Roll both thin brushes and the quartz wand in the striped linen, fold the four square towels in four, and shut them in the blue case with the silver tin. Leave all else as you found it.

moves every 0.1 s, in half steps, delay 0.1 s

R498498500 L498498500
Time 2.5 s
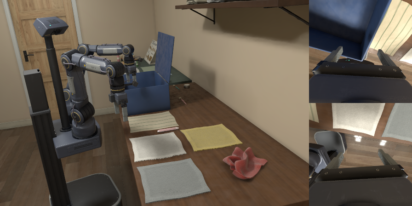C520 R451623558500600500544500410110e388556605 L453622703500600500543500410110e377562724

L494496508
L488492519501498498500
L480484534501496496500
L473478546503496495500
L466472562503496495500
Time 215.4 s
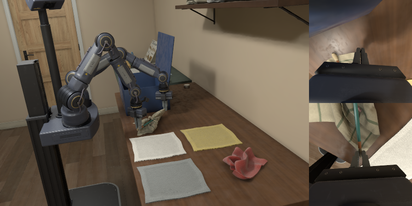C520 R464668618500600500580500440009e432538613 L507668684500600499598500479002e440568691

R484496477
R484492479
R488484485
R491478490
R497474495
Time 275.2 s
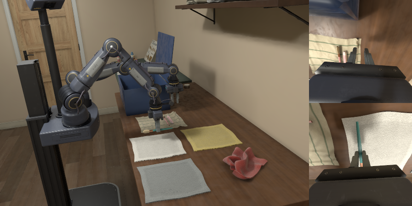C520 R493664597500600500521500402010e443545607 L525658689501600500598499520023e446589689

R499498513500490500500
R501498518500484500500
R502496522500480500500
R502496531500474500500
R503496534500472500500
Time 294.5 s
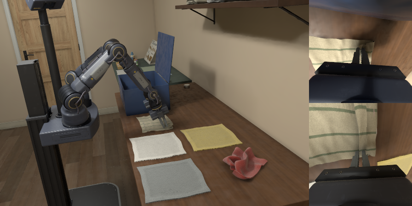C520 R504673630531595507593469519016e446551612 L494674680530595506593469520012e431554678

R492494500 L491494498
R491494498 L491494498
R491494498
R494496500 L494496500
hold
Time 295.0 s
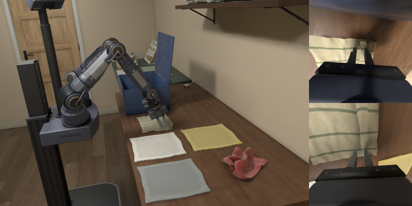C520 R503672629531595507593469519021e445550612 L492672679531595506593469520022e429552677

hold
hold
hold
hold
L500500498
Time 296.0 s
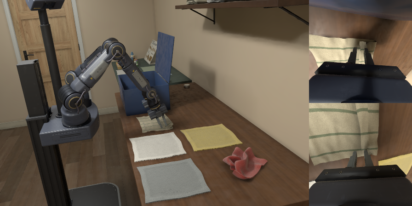C520 R502672629531595507593469519021e445550612 L492672679531595506593469520022e429552677

R483472498499500502500 L483472498501502504500
R474468496498500507500 L474468496500500506500
R460464496497500511500 L460464496497500511500
R449466492496500516500 L447466495496500517500
R438472491495500520500 L439470495497500519500
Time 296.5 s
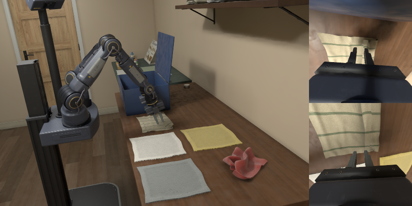C520 R496665628525597505595475519021e440544610 L486665678524597505595475520022e425546679

R436478492495500522500e479480491 L436476492495500520500
R436486492495500522500 L434486492495500520500
R434494492495500520500 L434494492497500519500e487488522
R440500491496500517500 L440500492496500517500e492492517
R450502492497500513500 L449502492498500515500e497496511
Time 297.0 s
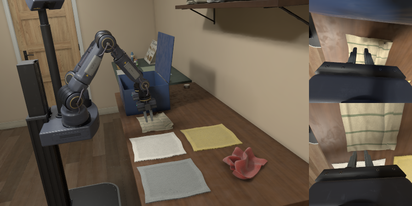C520 R479661626507600501598493520021e435538607 L469661676507600502598493520022e419540684

R464502495498500509500 L464502495499500511500e500498506
R472502497498500509500 L472502495498500509500e499500504
R485500498 L485500498
hold
L498498500
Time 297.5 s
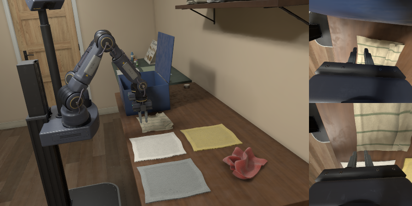C520 R472662625500600500598500520021e434537607 L462662676500600500598500520022e418539685

R498498500
hold
R498504500 L498504500
R500512500 L500512500
R500518502 L500520500
R501524504 L500524498
R501532504 L498530499
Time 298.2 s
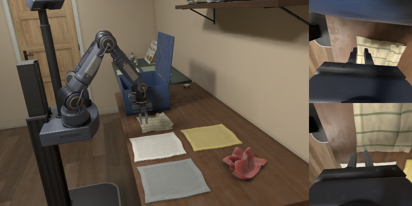C520 R473665625500600500598500520021e435539607 L462665676499600500598501520022e419540685

R501536504 L498536500500500498500
R501534504 L498536500
R500528502501500498500 L498530500
R498520500 L500520500
R498514500 L500514500
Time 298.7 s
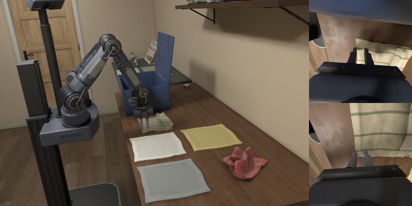C520 R473673626500600500598500520021e440544610 L462673676500600500598500520022e424545684

R499508502 L500506500
hold
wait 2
L498500499
R500500498 L498502499
R500502498
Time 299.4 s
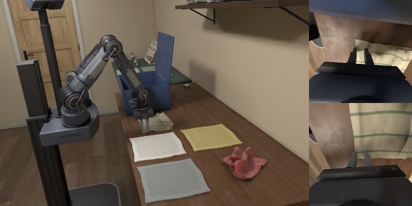C520 R473675627501600500598499520021e441546611 L462675676500600500598500520022e426547683

R498504500 L498502500
R498504500 L498504500
R498504500 L498504500
R498504499 L498504500
R498504500 L498504500
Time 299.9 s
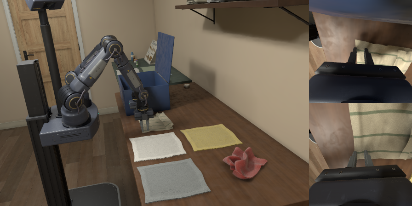C520 R473676626501600500598499520021e442547611 L462676676500600500598500520022e426548683

R498504500500498500496 L500504500500498500496
hold
R498504499500500500500
hold
L498502500
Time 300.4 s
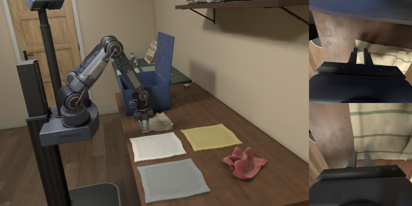C520 R473676626500600500598499521021e442547611 L462676676500600500598500521018e427548683

hold
hold
hold
R500502500500500500496 L498502500500500500496
hold
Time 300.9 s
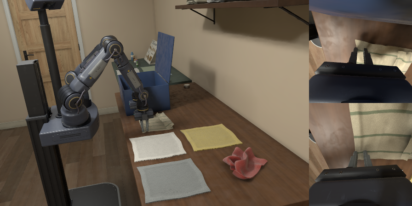C520 R473676626500600500598500521018e442547611 L462676676500600500598500521018e427548683

hold
R498504500
R498504500500500498497 L498504500500500498496
hold
R498502500500500500497 L498502500
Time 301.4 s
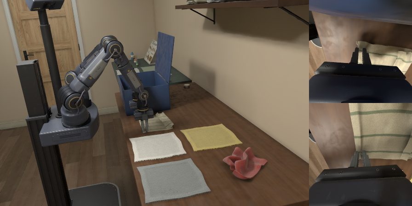C520 R473676626500600500598500521011e442547611 L462676676500600500598500521011e427548683

hold
R500504500500500500503
hold
R498504500500500500495 L498502500500500500497
L498504500500500500506
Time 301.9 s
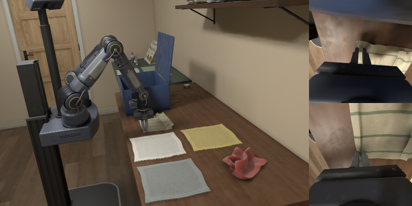C520 R473676627500600500598500521010e442547612 L462676676500600500598500521011e427548683

R498502499500500500497
L498502500
R498504500500500500507
hold
R498504499500500500497 L498504500500500500497
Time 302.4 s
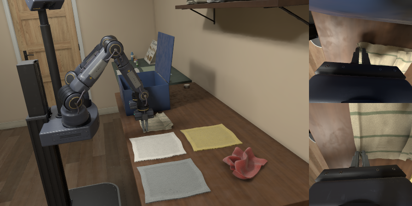C520 R473676627500600500598500521008e442547611 L462676675500600500598500521008e427548683

hold
L498502500
hold
R498504500500500500505 L496502501500500500505
L496504501
R498504499500500500497 L496504501502500500497
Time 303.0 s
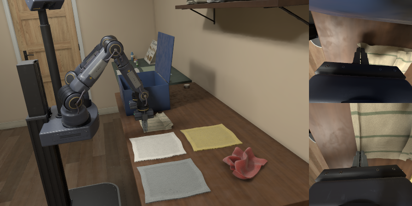C520 R473676627500600500598500521002e443547611 L462676675500600500598500521002e427548683

L496502501
R498502499500500500497
hold
R498504499 L498504500
L498504500
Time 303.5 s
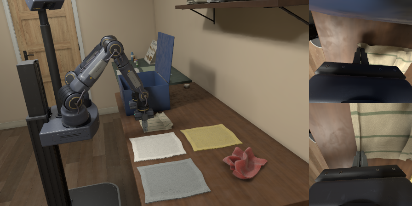C520 R473676626500600500598500521001e443547611 L462676675501600500598499521001e427548682

hold
hold
L498502500
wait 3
R500496500 L500496500
R502488500 L502488501498500500500
R509478502 L509476504
R513470503 L514470505
R517468502 L517468504
R521470501 L522470505
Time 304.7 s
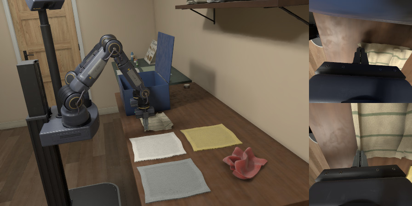C520 R475672627500600500598500521001e441545610 L464672676500600499598500521001e425546684

R523472502 L522472505
R521472503 L524472504500500502500
R522472505500502498500 L524472504
R524474504 L524474506
R526476504 L527476508
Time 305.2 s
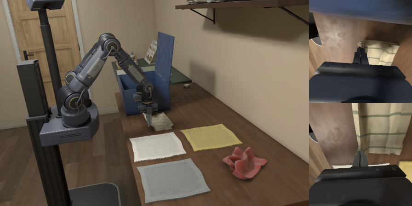C520 R481665628500600500598500520001e439543608 L471665677499600499598501521001e423544686

R528478503 L529478507
R528478503 L528478505
R528478505 L528480505
R522482505 L524482504
R515488502 L516488504
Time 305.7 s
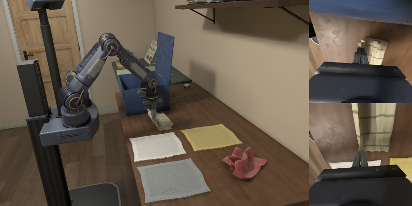C520 R489659629500600500598500520001e440543607 L479659678499600499598501521001e424545687

L507492502
hold
hold
hold
hold
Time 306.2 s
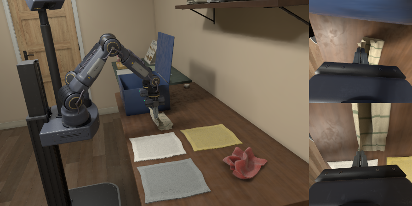C520 R491658629501600500598499520001e440543606 L481658679499600499598501521001e424545687

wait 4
R507496502 L507498502
R515494502 L516496504
R524492504 L524492506
R530492505500498500500 L530490505
R534490506 L533490506501502498500
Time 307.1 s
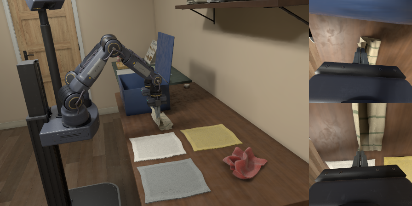C520 R495657630500600500598500520001e441544607 L485657680499600499598501521001e426546687

R534490506500500500500 L535490508
R533490506 L533490508
R534492506 L533492508
R535494508 L535496508
R537496507 L535498508
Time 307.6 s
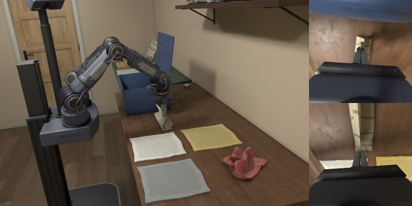C520 R505655631500600500598500521001e445549607 L494654681500600500598500520001e429550687

R534502506500500500500e520530514 L534500506
R534504506 L536504505
R534506506 L534506506
R534508506 L533510506
R534512504 L533510506
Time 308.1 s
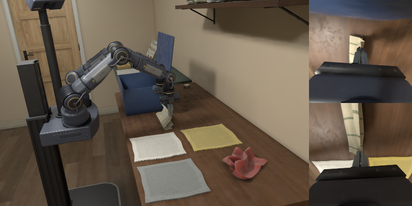C520 R515656633500600500598500521001e450556610 L504656683500600500598500520001e434558688

R532512504 L533514506
R530516505 L531516507
R528518505 L528518505
R528522505 L526520506
R526524504 L526524506
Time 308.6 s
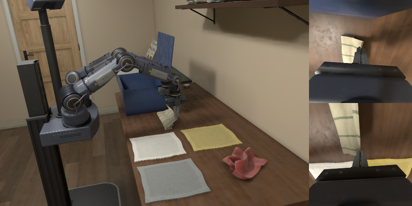C520 R523660634500600500598500521001e456566611 L513660684500600500598500520001e440569688

R523526502 L524526504
R523524502 L522526505
R517520504 L517520504
R513514501 L513514503
R506506500
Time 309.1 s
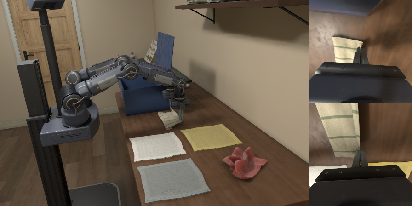C520 R529667635500600500598500521001e460577612 L519666685500600500598500520001e444581688

R500500500
hold
L498498500
hold
hold
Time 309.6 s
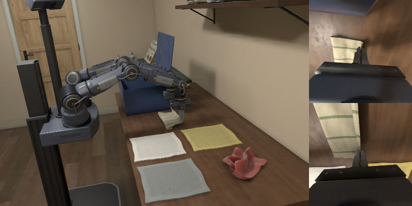C520 R530667635500600500598500521001e460579612 L520667685500600500598500520001e445583688

R500498500 L500500500
R504500501 L502500501
R508502500 L507502502
R511502501 L509504504
R511502501 L511504503500498500500
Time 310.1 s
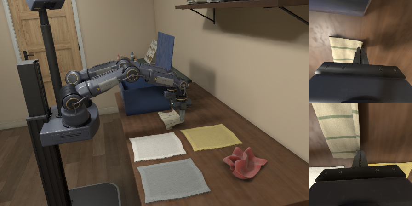C520 R532668636500600500598500521001e461581613 L521668685500600500598500520001e445585688

R511504501 L509504504
R513502501 L509502504
R511502501 L509502504
R509500502 L505502503
R504502501 L500502502
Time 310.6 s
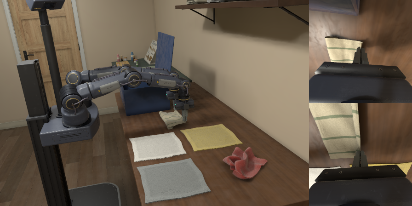C520 R535669636500600500598500521001e463589613 L525669686500600500598500521001e447596688

Re502518500 L498500500e500548498
R498498499
hold
hold
hold
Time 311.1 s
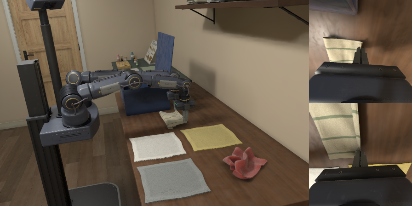C520 R536669636500600500598500521001e463591613 L526669686500600500598500521001e447604687

hold
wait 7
R498500499500500498500 L494500501501500498500
R498500499499500496500 L496500501
R498500499500500494500 L499500502503500495500
R498502499502500493500 L499504502502500493500
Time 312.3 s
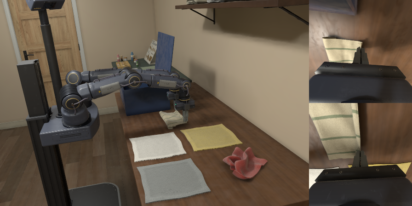C520 R536669636501600500598499521001e463590613 L526669686501600500598499521001e447601687

R500504498502500493500 L500502502502500491500
R500502500500500494500 L500502502502500493500
R500502500500500492500 L500502502502500493500
R500504500500500492500 L499504502500500494500
R500508498500500494500 L498506500500500494500
